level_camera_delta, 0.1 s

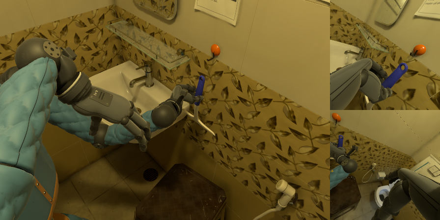R -103 414 359, 0 100 0, 100 0 -8, 96, tips 17 -13 122, 29 106 124, 6 107 125, -18 107 121. L 118 590 699, 84 38 39, 42 -2 -91, 20, tips 17 -26 123, 25 -62 124, 6 -63 125, -14 -58 121. Camera 1609, 0 69 72, 100 0 0

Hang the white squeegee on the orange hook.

R500500500500500500500 L501497510498493492485t502472490i499514495m500511495r500503499
